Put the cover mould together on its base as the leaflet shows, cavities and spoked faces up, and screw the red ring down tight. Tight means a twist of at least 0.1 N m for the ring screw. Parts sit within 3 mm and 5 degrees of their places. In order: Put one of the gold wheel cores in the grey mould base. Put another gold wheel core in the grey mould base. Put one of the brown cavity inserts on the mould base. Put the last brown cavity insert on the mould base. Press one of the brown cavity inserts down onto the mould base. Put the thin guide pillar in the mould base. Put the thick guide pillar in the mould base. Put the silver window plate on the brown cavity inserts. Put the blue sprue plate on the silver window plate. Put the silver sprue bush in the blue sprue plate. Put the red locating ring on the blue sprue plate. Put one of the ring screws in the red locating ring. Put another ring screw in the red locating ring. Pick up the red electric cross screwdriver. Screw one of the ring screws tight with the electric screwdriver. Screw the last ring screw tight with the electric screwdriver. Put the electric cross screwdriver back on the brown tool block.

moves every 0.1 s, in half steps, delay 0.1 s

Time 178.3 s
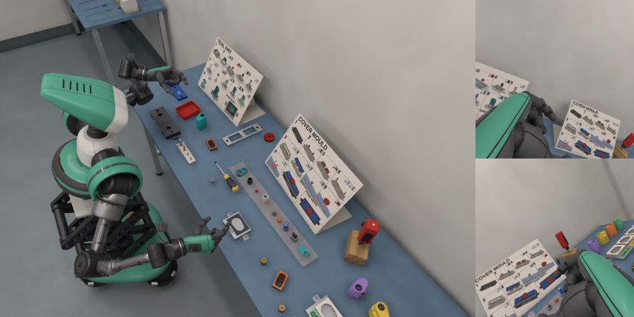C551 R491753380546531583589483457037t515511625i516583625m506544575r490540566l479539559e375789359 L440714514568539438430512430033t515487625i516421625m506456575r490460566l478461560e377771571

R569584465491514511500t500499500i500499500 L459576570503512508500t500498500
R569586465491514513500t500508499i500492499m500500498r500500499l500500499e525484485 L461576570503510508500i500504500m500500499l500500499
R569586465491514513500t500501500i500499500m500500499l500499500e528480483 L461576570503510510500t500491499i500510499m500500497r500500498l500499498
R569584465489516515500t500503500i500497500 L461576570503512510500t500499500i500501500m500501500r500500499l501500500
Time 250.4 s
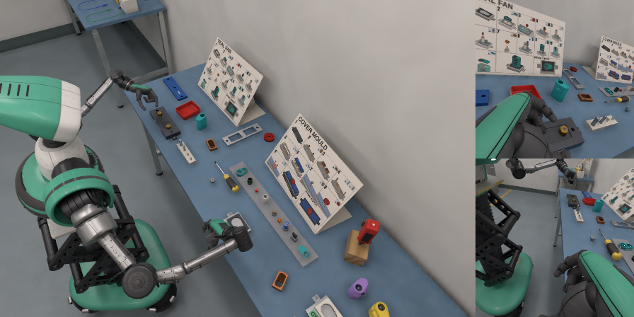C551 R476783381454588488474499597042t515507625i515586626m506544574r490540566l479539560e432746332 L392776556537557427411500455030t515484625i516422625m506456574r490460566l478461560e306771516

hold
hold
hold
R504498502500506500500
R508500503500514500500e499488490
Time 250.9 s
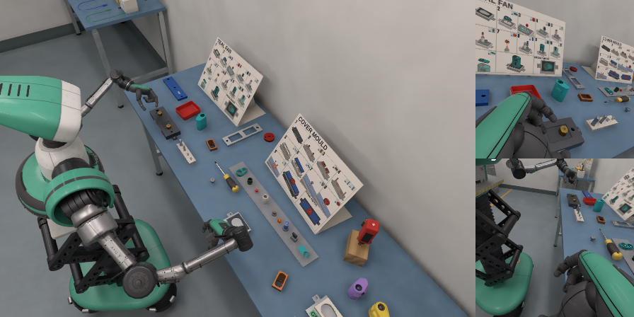C551 R476783381454588488474500597042t515507625i515586626m506544574r490540566l479539560e432748333 L392776556537557427411500455030t515484625i516422625m506456574r490460566l478461560e306772516

R515500507500522500500e498480484
R521500510500528500500e497484486
R525502512500534500500
R527502511500540502500
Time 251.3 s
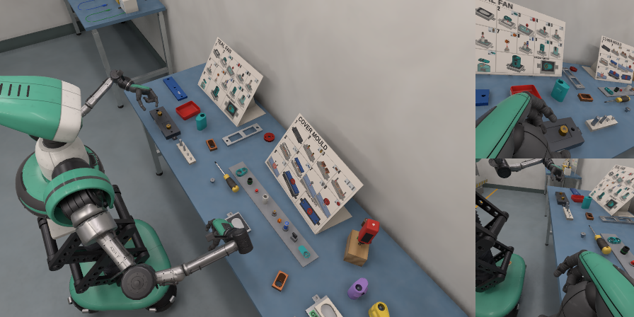C551 R479783383453588494487500599042t515507625i515586626m506544574r490540566l479539560e432745331 L392776556537557427411500455030t515484625i516422625m506456574r490460566l478461560e306772516

R527502509500540502500
R529500509502540500500
R531500507502540500500e485508491
R533500505500540502500e485510493
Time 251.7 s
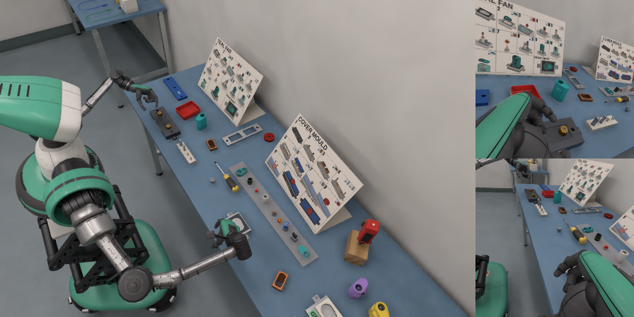C551 R485783386452588507515500599042t515507625i515586626m506544574r490540566l479539560e430745329 L392776556537557427411500455030t515484625i516422625m506456574r490460566l478461560e306772516

R534502503500540502500
R536502500500540502500
R538502498502540502500
R538502494502540502500
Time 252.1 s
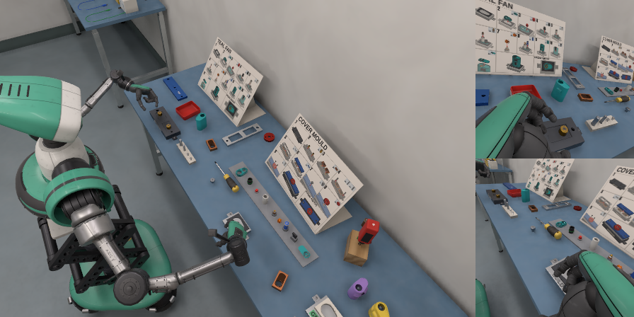C551 R493784387456587522545500589042t515507625i515586626m506544574r490540566l479539560e426747327 L392776556537557427411500455030t515484625i516422625m506456574r490460566l478461560e306772516

R539502492502540502500
R539502488502540504500
R541504486502540504500
R541504484502540504500
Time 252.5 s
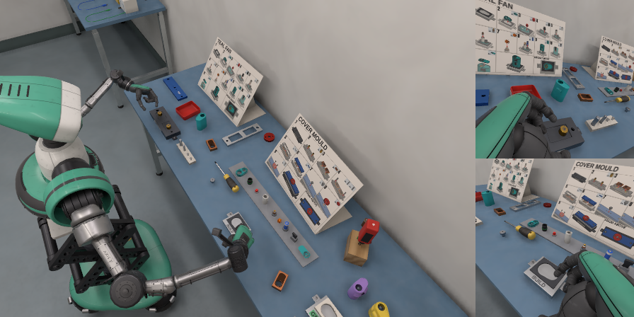C551 R501784385462585536568499574042t515507625i515586626m506544574r490540566l479539560e424748326 L392776556537557427411500455030t515484625i516422625m506456574r490460566l478461560e306772516

R540504480502540502500
R542504478504540502500
R542506474504540502500
R541506472504540502500e489498491
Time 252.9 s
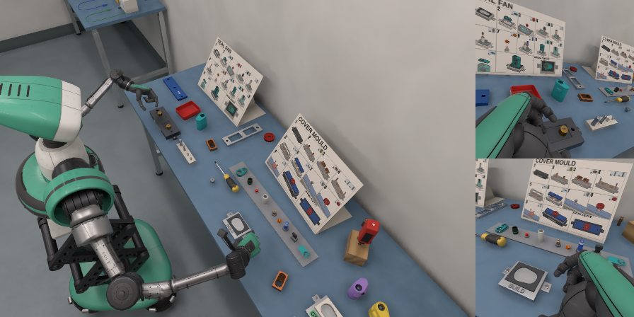C551 R509785382471584546584499555042t515507625i515586626m506544574r490540566l479539560e422748325 L392776556537557427411500455030t515484625i516422625m506456574r490460566l478461560e306772516

R539506468504540502500
R539504466504540502500
R539506464504540502500
R540506460506540501500
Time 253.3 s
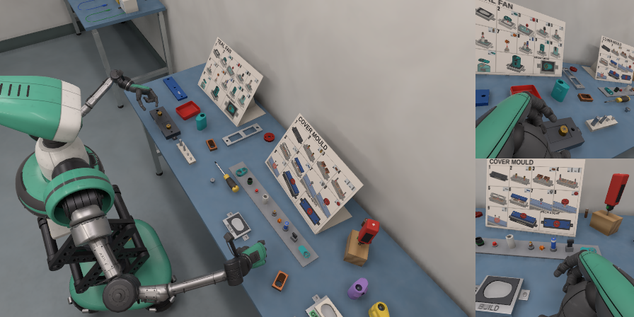C551 R518786375486582556596499526042t515507625i515586626m506544574r490540566l479539560e419749323 L392776556537557427411500455030t515484625i516422625m506456574r490460566l478461560e306772516

R538510456506540501500
R538510454506540501500
R535510452504540502500
R533512450506540499500
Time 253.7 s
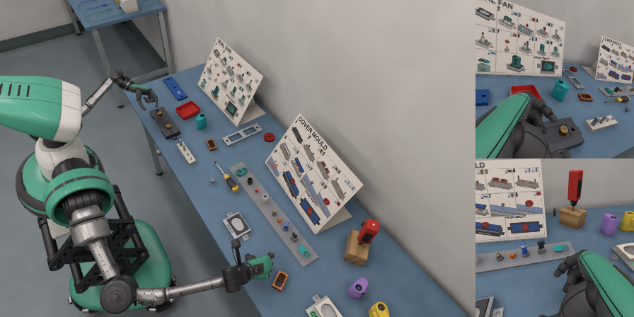C551 R526787367499579561600499502042t515507625i515586626m506544574r490540566l479539560e418749323 L392776556537557427411500455030t515484625i516422625m506456574r490460566l478461560e306772516

R531512447506540499500e491496493
R529516445506540499500e493494493
R527514447504536500500
R525516451504534498500
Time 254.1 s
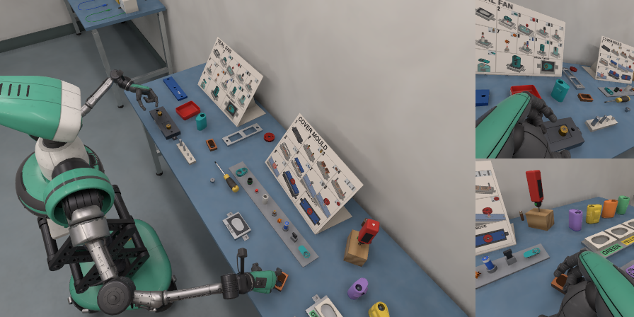C551 R533790355519576562596500471043t515507625i515586626m506544574r490540566l479539560e416748322 L392776556537557427411500455030t515484625i516422625m506456574r490460566l478461560e306771516

R522512458504530498500
R517510466504524500500
R513508473502518500500
R510506479502514500500
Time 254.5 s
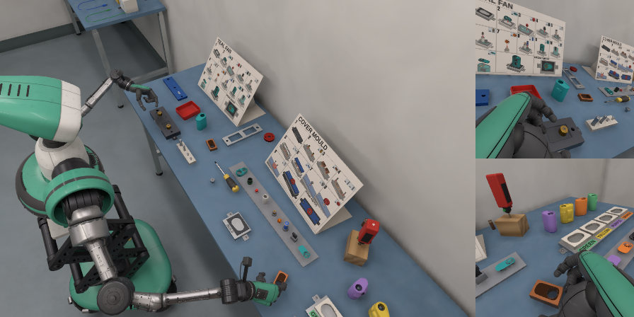C551 R538792347531574559589500454043t515507625i515586626m506544574r490540566l479539560e416749322 L392776556537557427411500455030t515484625i516422625m506456574r490460566l478461560e306771516

R505504489
hold
hold
R507510507
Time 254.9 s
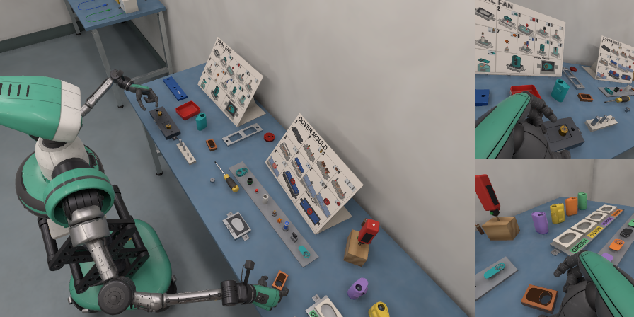C551 R539793345534574558587500450043t515507625i515586626m506544574r490540566l479539560e416750322 L392776556537557427411500455030t515484625i516422625m506456574r490460566l478461560e306771516

R516522515498500500500
R522534520
R524536522
R522534522
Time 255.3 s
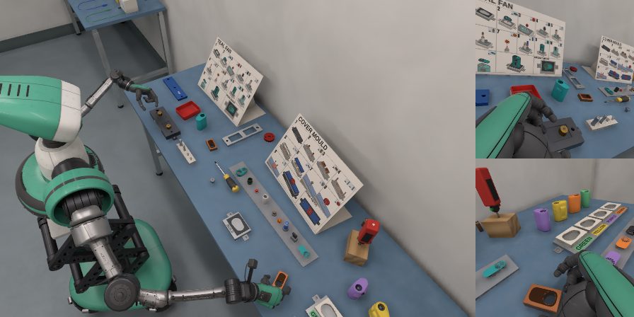C551 R542798347534574558587500450043t515507625i515586626m506544574r490540566l479539560e420751325 L392776556537557427411500455030t515484625i516422625m506456574r490460566l478461560e306771516

R518526520t500502500i500499500
R512520517t500504500i500497500
R507514511
R503508506t500504500i500497500
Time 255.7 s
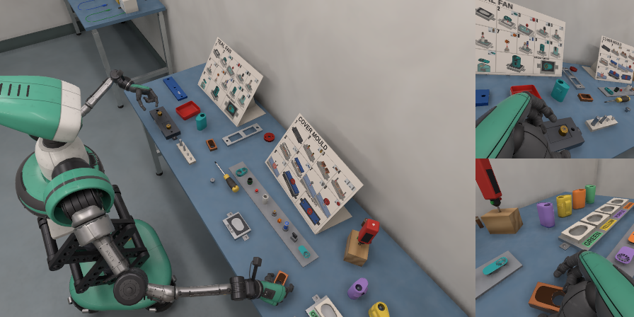C551 R545804351534574558586500450038t515510625i515584626m506544574r490540566l479539560e424755331 L392776556537557427411500455030t515484625i516422625m506456574r490460566l478461560e306771516

Rt500503500i500497500
Rt500503500i500497500
Rt500503500i500496500
Rt500503500i500496500
Rt500504500i500495500
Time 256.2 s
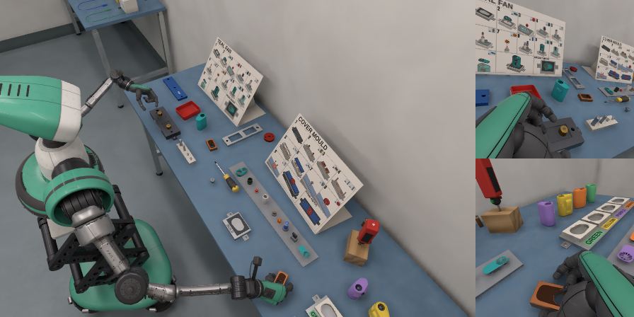C551 R545804351534574558586500450033t515514625i515580626m506544574r490540566l479539560e424755331 L392776556537557427411500455030t515484625i516422625m506456574r490460566l478461560e306771516

Rt500504500i499495500
Rt500504500i499494500
Rt500504500i500494500
Rt500499500i500493500
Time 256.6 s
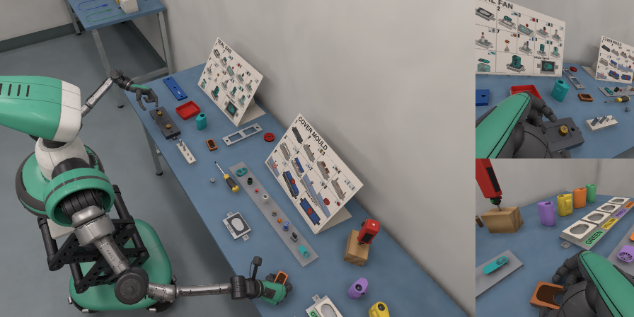C551 R545804351534574558586500450026t515518625i515573626m506544574r490540566l479539560e424755331 L392776556537557427411500455030t515484625i516422625m506456574r490460566l478461560e306771516

Ri500492500
Ri500493500
Rt500503500i500496499
Rt500510498i501490497m500500498r500500499l500500499
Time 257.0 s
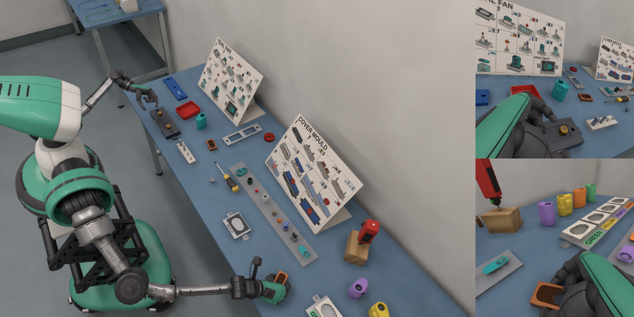C551 R545804351534574558586500449023t515517625i515567626m506544574r490540566l479539560e424755331 L393776556537557427411500455030t515484625i516422625m506456574r490460566l478461560e306771516

R498500502t501517497i502485495m500500497r500500497l500500497
Rt501519496i503482494m500500497
Ri503482494m500500497r500500497l501500497
R500498500500498500500m500500497r500500497l501500498
Rm500500497l501500498
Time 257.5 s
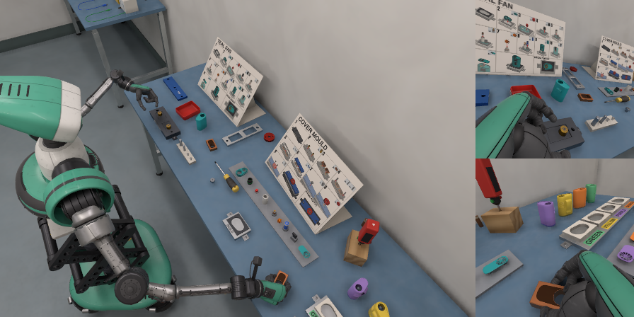C551 R545804351534575558586500450021t515519624i515567625m506544570r490540562l479539556e424755331 L392776556537557427411500455030t515484625i516422625m506456574r490460566l478461560e306771516

Rm500500497r500500497l500500498
hold
Ri503483495m500500497r500501497l500500498
hold
Ri503482495m500500497l500501498
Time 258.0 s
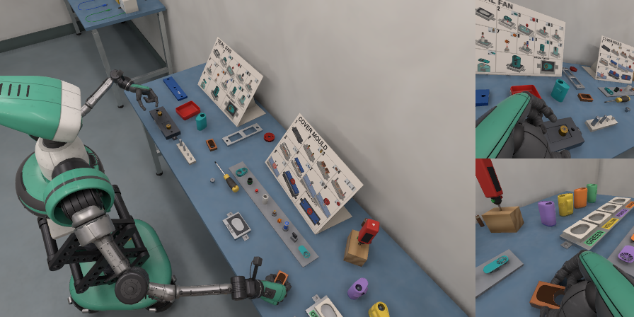C551 R545804351533575558587500450021t515519624i516566625m507544566r491541558l479539553e424755331 L392776556537557427411500455030t515484625i516422625m506456574r490460566l478461560e306771516

Rr499501498
hold
Rm500501499r500501499l500501499
hold
Rt502517496m500501499r500502499l500501499
R498486500
R496470502
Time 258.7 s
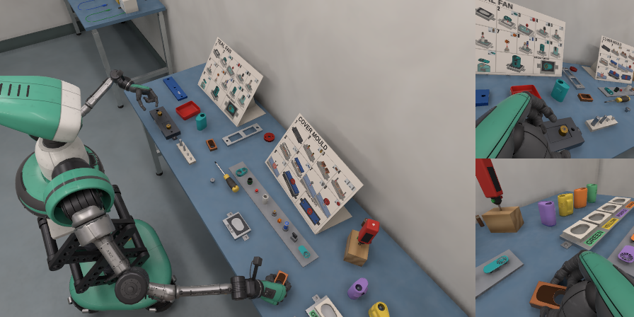C551 R545804351533575558587500450022t515519624i516566626m507545563r490543556l478541551e424755331 L392776556537557427411500455030t515484625i516422625m506456574r490460566l478461560e306772516

R483452516500498500500
R463444536500494500500
R443442556500490500500
R434440567500488500500
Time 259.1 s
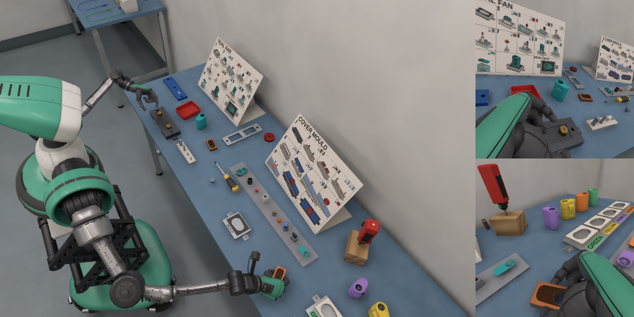C551 R541795356532575558588500452022t515519624i516566626m507545563r490543556l478542551e419751325 L393776556537557427411500455030t515484625i516422625m506456574r490460566l478461560e306771516

R429442575500488500500
R429442577500486500500e464498480
R430446579500486500500e470500485
R430446581500484500500e477500490
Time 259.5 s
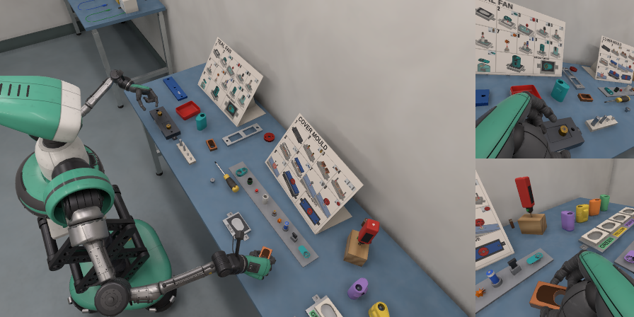C551 R527784372527575561592499460022t515519624i516566626m507545563r490543556l478542551e411751321 L392776556537557427411500455030t515484625i516422625m506456574r490460566l478461560e306771516

R430454585502484500500e483504496
R431460589502484500500t503518497e490504499
R431470593500484502500e498506502
R433478595500484502500e507504505
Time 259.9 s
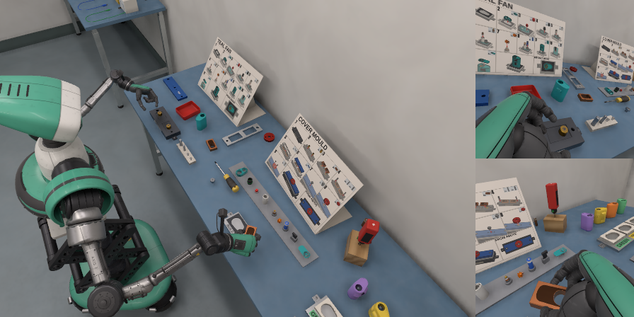C551 R513776390521575563595499470022t515519624i516566626m507545563r490543556l478542551e409752320 L392776556537557427411500455030t515484625i516422625m506456574r490460566l478461560e306771516

R433488597500484500500e513504509
R436492599502484500500e517504510
R436494601502484500500e526504516
R438494601502484500500e530506521
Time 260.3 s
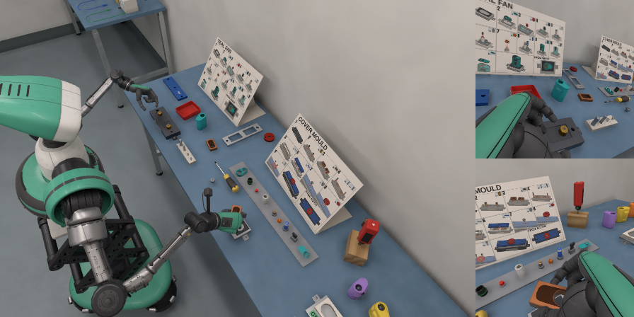C551 R502775408514575565598500479022t515519624i516566626m507545563r490543556l478542551e411753322 L392776556537557427411500455030t515484625i516422625m506456574r490460566l478461560e306771516

R436496601500484500500e535512529
R436496599500484500500e534520537
R436496599500484500500e533532547
R436494601502484500500e530538557
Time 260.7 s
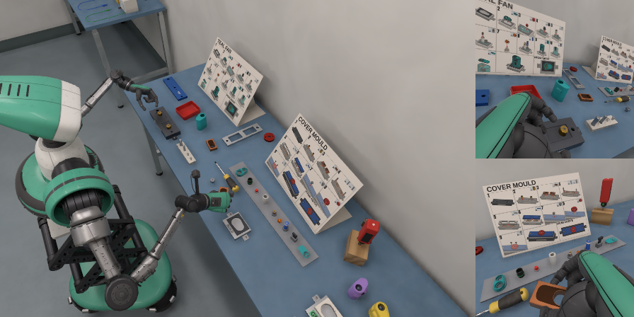C551 R489775428507575565599500489022t515519624i516566626m507545563r490543556l478542551e417756327 L392776556537557427411500455030t515484625i516422625m506456574r490460566l478461560e306771516

R436496601502484500500
R436494599502484500500
R436496599500484500500
R436496599500484500500
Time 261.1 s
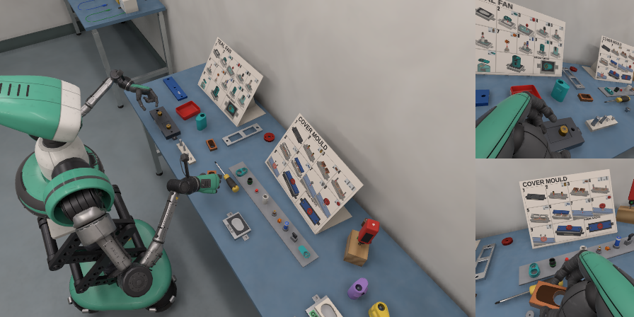C551 R475775451500575566600500501022t515519624i516566626m507545563r490543556l478542551e424767345 L392776556537558427411500455030t515484625i516422625m506456574r490460566l478461560e306771516

R438496599500484500500
R438496599500484500500e513528587
R436496599500484500500e511524589
R436496599502484500500e505520590
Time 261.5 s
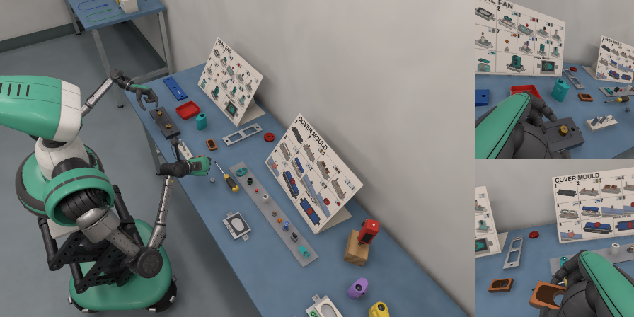C551 R462775472492575565599500512022t515519624i516566626m507545563r490543556l478542551e427773363 L392776556537557427411500455030t515484625i516422625m506456574r490460566l478461560e306771515

R436496599502484502500e501516590
R438496599500486500500e497508591
R437498597500486500500e495504589
R435502597502486500500e491502587
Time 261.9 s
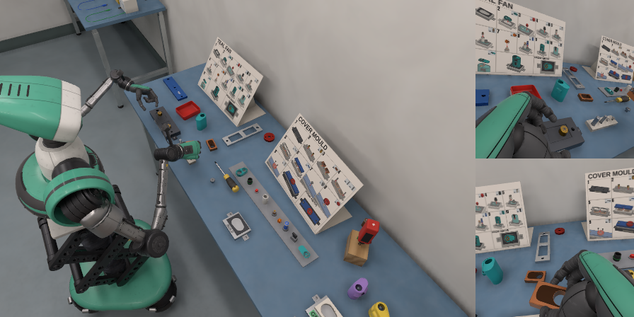C551 R451775490486575564598500521022t515519624i516566626m507545563r490543556l478542551e427775377 L392776556537557427411500455030t515484625i516422625m506456574r490460566l478461560e306771516

R435508597502484500500t504518496i502483494e492496581
R436512599500484500500e504480578
R437518597500486500500e501476574
R439524595500486500500e487482574
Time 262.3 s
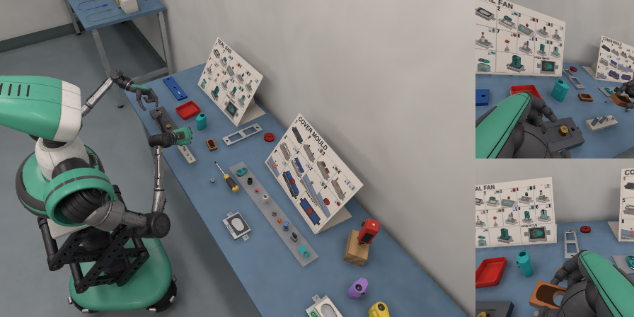C551 R437777513479575562595500533022t517519624i515566625m507545563r490543556l478542551e426773398 L392776556537557427411500455030t515484625i516422625m506456574r490460566l478461560e306771516

R439528595500486502500e473488573
R439530595502486502500t500518496i502483495e473482573
R439532591502486500500e493466569
R444532582500486500500e509448565
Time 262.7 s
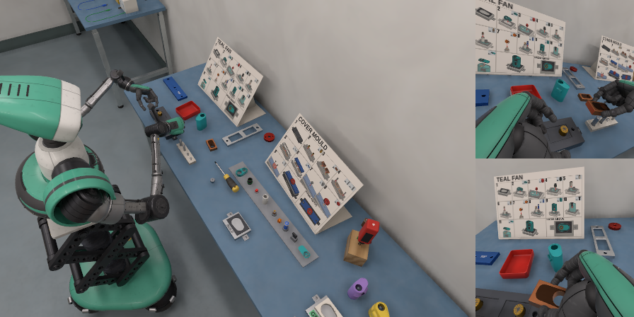C551 R425784532472575560591501542022t517519624i515566625m507545563r490543556l478542551e422768413 L392776556537557427411500455030t515484625i516422625m506456574r490460566l478461560e306771515

R453530571500488500500e514444561
R464528558500492502500e507448552
R474530539500494502500e504460538
R486528521e504470524
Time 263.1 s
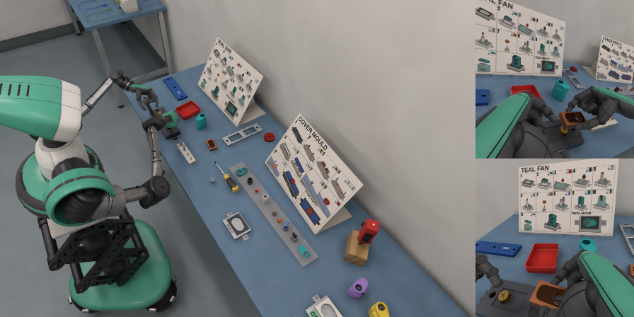C551 R416789545468575557588500548022t516519624i515566625m507545563r490543556l478542551e424760422 L392776556537557427411500455030t515484625i516422625m506456574r490460566l478461560e306772516

R495524507e505484510
hold
hold
R502498500500500500500
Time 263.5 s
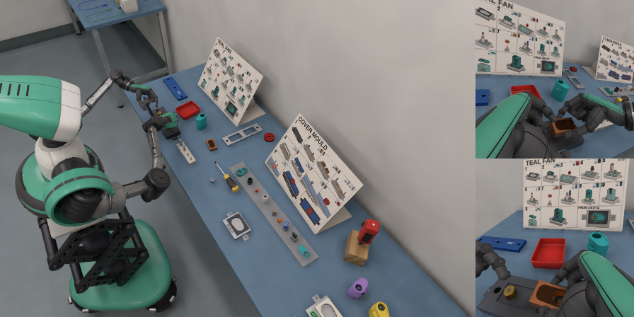C551 R414794548467575557587501549022t516519624i515566625m507545563r490543556l478542551e424756425 L392776556537557427411500455030t515484625i516422625m506456574r490460566l478461560e306771515

R502500500498498496500
R502500500493496493500e509482509
R502502500491494493500
R502504500493494493500e511474511
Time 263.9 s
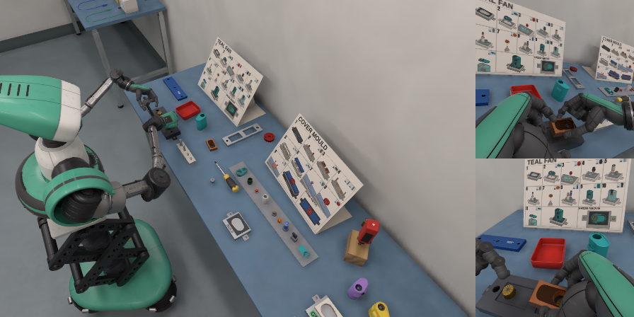C551 R415794548468577555586500550022t516519624i515566625m507545563r490543556l478542551e425755426 L392776556537557427411500455030t515484625i516422625m506456574r490460566l478461560e306771515

R502506500495496492500
R502506498495498494500e507480507
hold
R502500500t500518496i503483495
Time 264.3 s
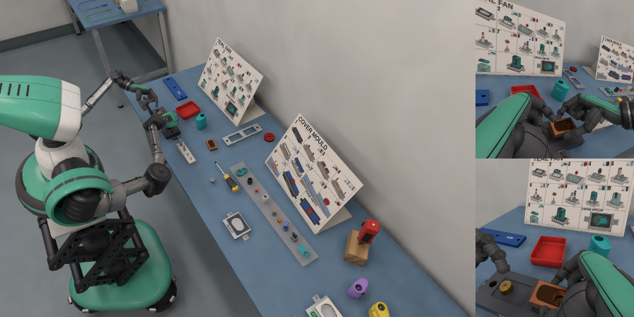C551 R415796549470581551585498553022t516519624i515566625m507545563r490543556l478542551e426751428 L392776556537557427411500455030t515484625i516422625m506456574r490460566l478461560e306771516

hold
hold
hold
R500500498
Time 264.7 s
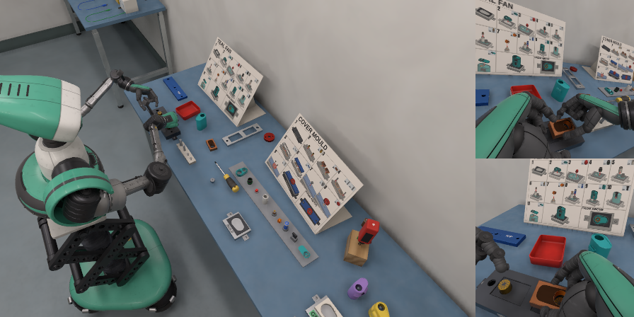C551 R415796549470581551585498553022t514519624i515567625m507545563r490543556l478542551e426750428 L392776556537557427411500455030t515484625i516422625m506456574r490460566l478461560e306771515

R500504498
R500510498
R498510500498500502500
R500510500498502502500
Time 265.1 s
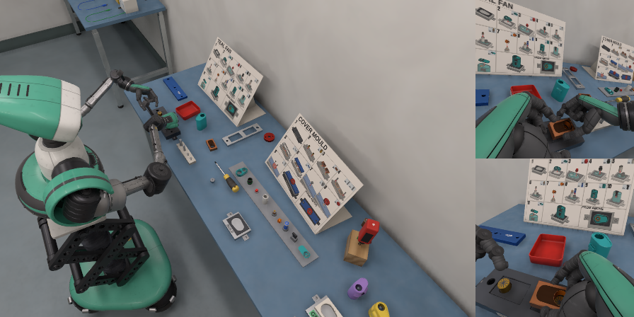C551 R415797548470581551585498553022t515519624i515567625m507545563r490543556l478542551e426750428 L392776556537557427411500455030t515484625i516422625m506456574r490460566l478461560e306771515

R500508500
R500510500500502502500
R498510500
R498506500
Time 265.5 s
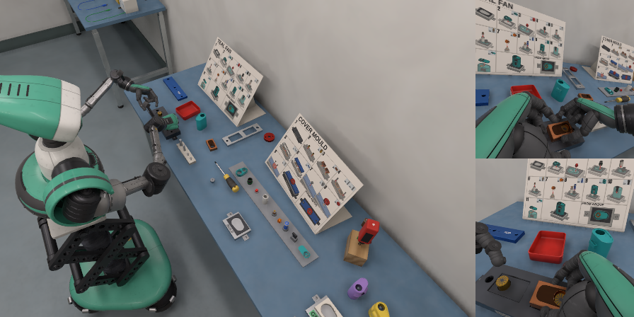C551 R415800549469581550586500552022t514519624i515567625m507545563r490543556l478542551e425752429 L392776556537557427411500455030t515484625i516422625m506456574r490460566l478461560e306771515

R500502498
hold
hold
hold
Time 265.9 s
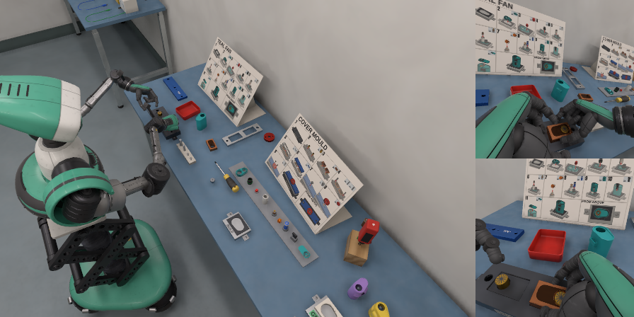C551 R415801548469581551586500552022t515519624i515567625m507545563r490543556l478542551e425752429 L392776556537557427411500455030t515484625i516422625m506456574r490460566l478461560e306771515

R500498500e488518497
R500496502e473536493
R500494502e463546492
R502494502502502500500t503518496e457544492
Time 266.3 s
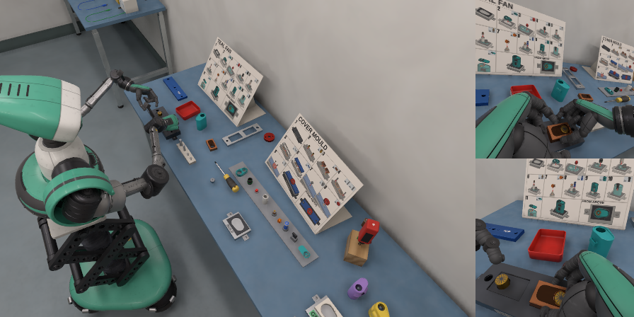C551 R415801549469581550585501552022t515519624i515567625m507545563r490543556l478542551e420757427 L392776556537557427411500455030t515484625i516422625m506456574r490460566l478461560e306771516

R504494502e453542493
R504494502e449538495
R504494502e447532497
R504496500e462520498
